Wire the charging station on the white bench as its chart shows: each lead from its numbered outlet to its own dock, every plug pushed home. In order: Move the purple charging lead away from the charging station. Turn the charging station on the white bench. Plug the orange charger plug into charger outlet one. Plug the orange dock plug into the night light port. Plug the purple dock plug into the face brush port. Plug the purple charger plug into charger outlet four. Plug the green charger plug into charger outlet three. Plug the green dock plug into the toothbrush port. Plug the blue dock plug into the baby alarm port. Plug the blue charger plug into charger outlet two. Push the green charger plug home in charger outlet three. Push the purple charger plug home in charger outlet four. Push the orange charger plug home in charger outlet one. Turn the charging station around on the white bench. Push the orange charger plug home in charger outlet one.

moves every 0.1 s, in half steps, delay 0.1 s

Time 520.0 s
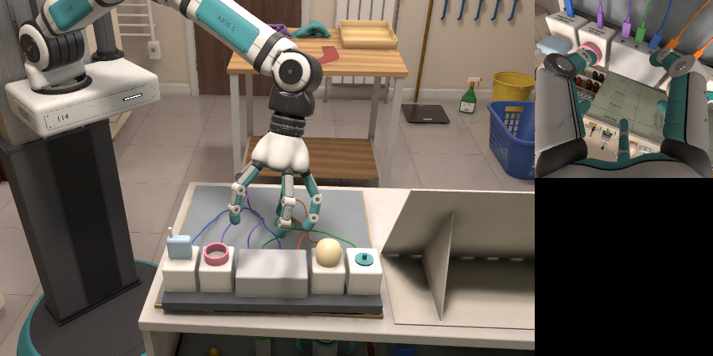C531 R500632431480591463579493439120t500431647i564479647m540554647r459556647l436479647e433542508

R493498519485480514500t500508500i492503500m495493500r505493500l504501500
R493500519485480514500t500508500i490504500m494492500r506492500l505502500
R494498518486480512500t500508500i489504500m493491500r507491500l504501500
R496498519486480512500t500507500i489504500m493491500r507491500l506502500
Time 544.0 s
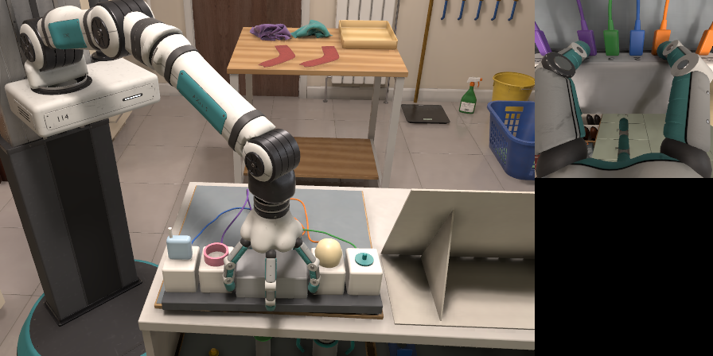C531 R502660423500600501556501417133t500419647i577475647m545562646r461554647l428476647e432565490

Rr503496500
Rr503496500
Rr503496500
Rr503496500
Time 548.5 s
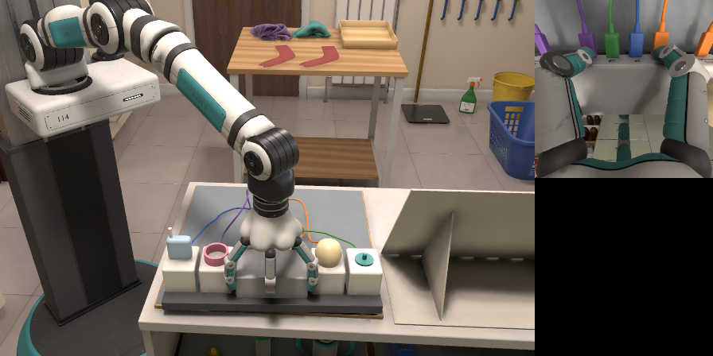C531 R501659424500600501556501417102t500426646i571477648m543560647r483524647l431479647e432564491

R498462496t500542495i447517491m466453489l553516489
R498458499
R498456499
R499460502
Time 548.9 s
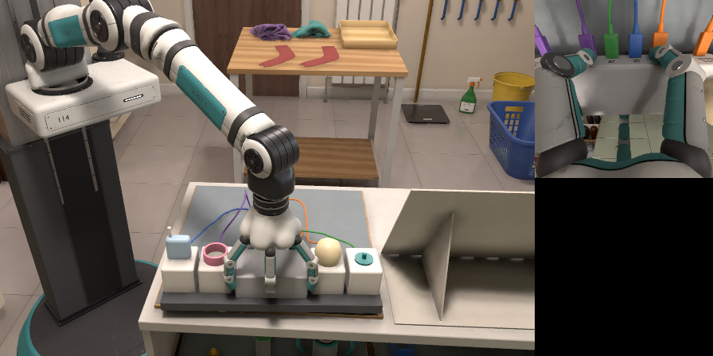C531 R501658423500600500556500417102t500428646i566474648m544560647r483525647l430480647e431562491

hold
R497454501
hold
hold
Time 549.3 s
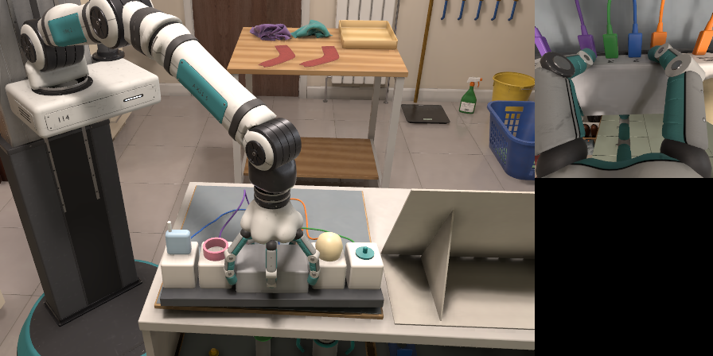C531 R502654423500600499556500417101t500428646i566473648m544560647r483525647l430481647e431560492

hold
hold
hold
R493478503504494500500
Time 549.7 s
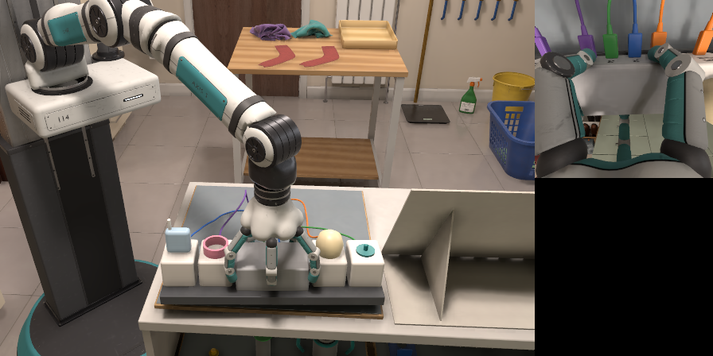C531 R502654423500600499556500417101t500428646i566473648m544560647r483525647l430481647e431560492

R492478505505490499500
R492478505505484499500
R492474505503478499500
R491474507503470499500
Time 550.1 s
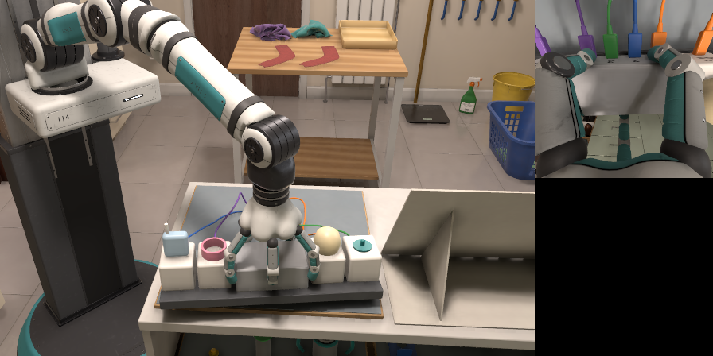C531 R501654423500600500564501423101t500428646i565473648m544560647r483525647l430481647e431560492

R491474511503466499500
R490476513504464500500
R490476513504464500500
R491476511503464499500
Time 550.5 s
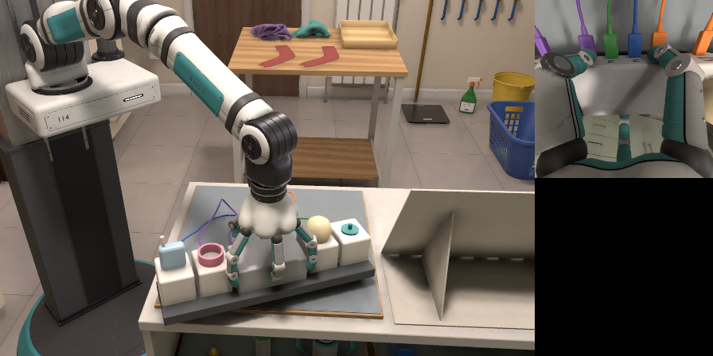C531 R500654425500600501581501442101t500429646i565473648m544560647r483525647l430481647e430557493

R493476512503466499500
R492476514504466500500
R492478514503464502500
R493476512502464501500
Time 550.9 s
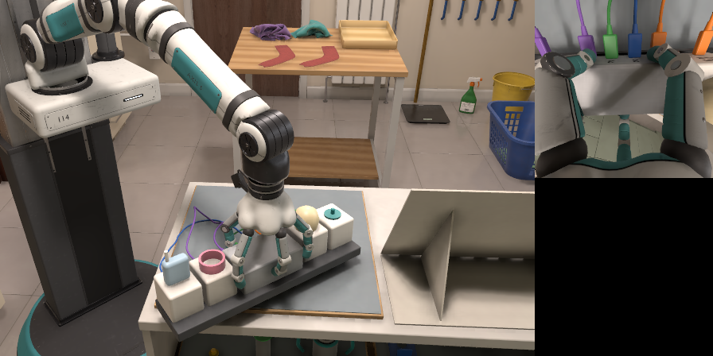C531 R499654428500600501594500465101t500429646i565473648m544560647r483525647l430481647e430554494

R496474511502464501500
R496476514503464502500
R496478514503464502500
R497478512502466501500
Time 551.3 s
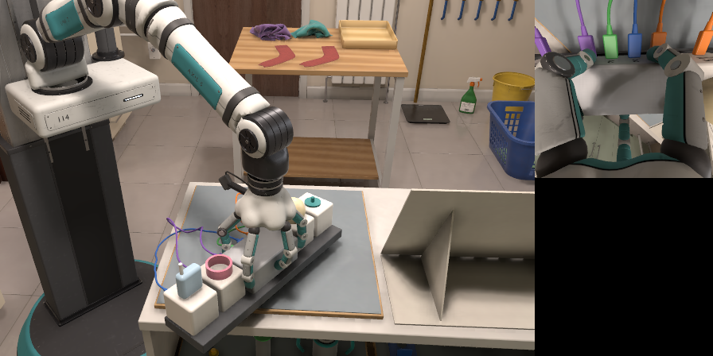C531 R499653430500600501600500492101t500429646i564473648m545560647r483525647l430481647e429552495

R497478512502466501500
R498476511502464501500
R498476511501464503500
R498476508501464503500
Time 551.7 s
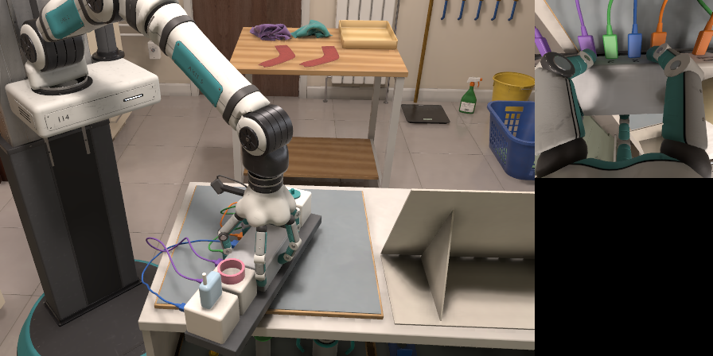C531 R499653433500600501598500519101t500429646i564472648m545559647r483525647l430481647e429550496

R496476507502464504500
R495476504502466501500
R495478501501466503500
R495478501501464503500
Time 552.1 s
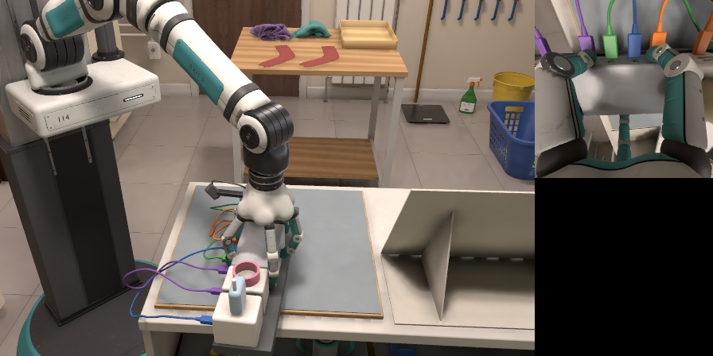C531 R499653434500600501590499544101t500429646i564472648m545559647r483525647l430481647e429549497

R496478502501464503500
R497476501501464503500
R497476501501464503500
R496478500499466502500
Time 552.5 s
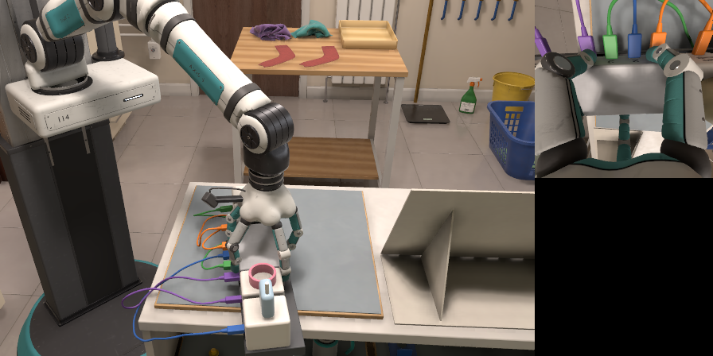C531 R499653434499600501574500567101t500429646i563472648m545559647r483525647l430481647e429549497

R496480500499466502500
R496478500498464503500
R497478501498464503500
R497476501499464502500
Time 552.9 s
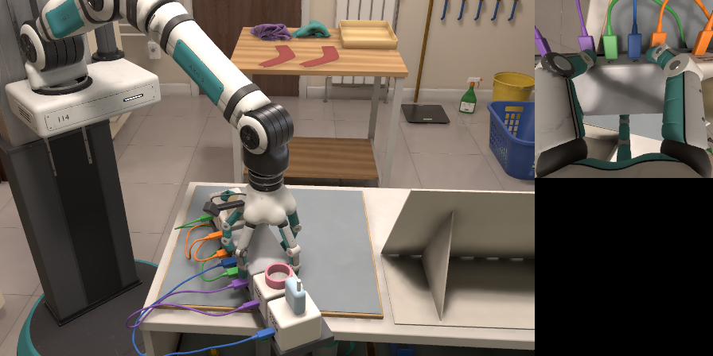C531 R499653433499600501553500585101t500429646i563472648m545559647r483525647l430481647e429549497

R496476502499464502500
R496476502499466502500
R496478502498466503500
R497478501498464503500
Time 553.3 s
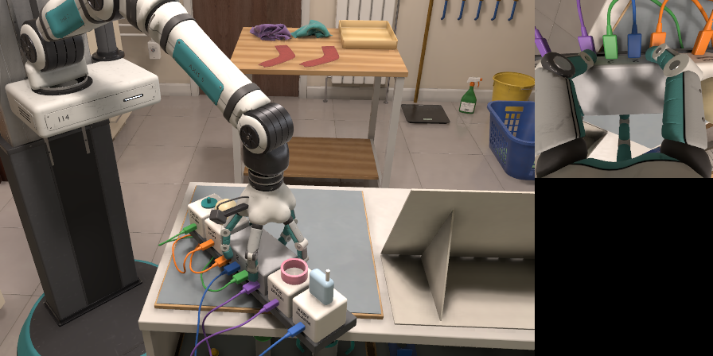C531 R499653434500600501529499596101t500429646i563472648m545559647r483525647l430481647e429549497

R497478501497464501500
R498476503497464501500
R495476509497464501500
R497478517498464503500
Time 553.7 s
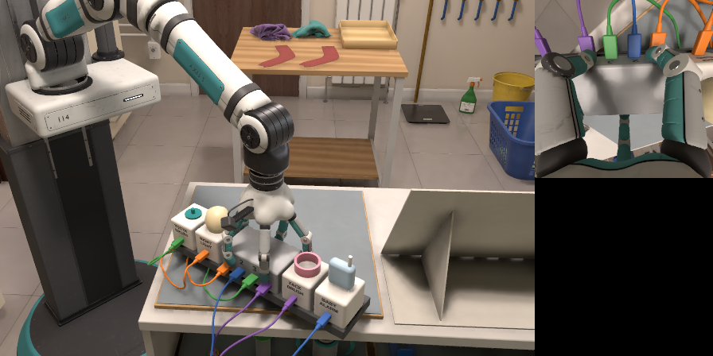C531 R499653434499600501502499600101t500430646i563472648m545559647r483525647l430481647e430549497

R498478522496466502500
R500476528497466501500
R499474532497466501500
R500478539497468501500
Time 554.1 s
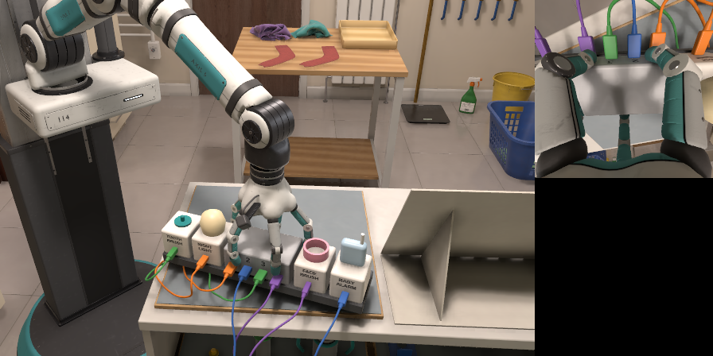C531 R499653439499600501475499597101t500430646i562472648m545559647r483526647l430481647e430546499

R502478543497470501500
R501478545497474501500
R502476548497480501500
R501474549497486501500
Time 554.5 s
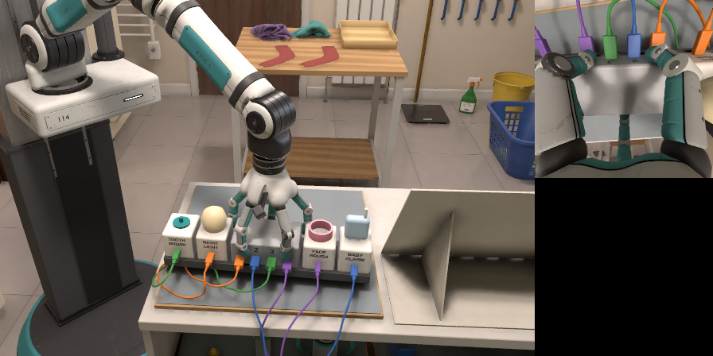C531 R500654449499600501455499589101t500430646i562472648m545559647r483526647l430481647e430542504

R503474550497488501500
R503474550
R504476549497496498500
R504476549
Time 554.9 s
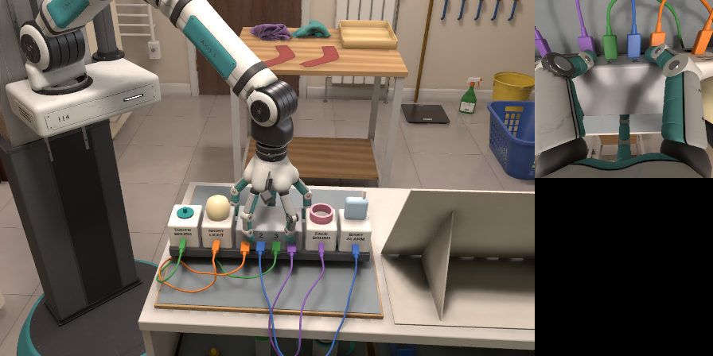C531 R501653460498600501448499586101t500430646i562472648m545559647r483526648l430481647e430538509

R502476548
R500478547
R499478544
R502476540
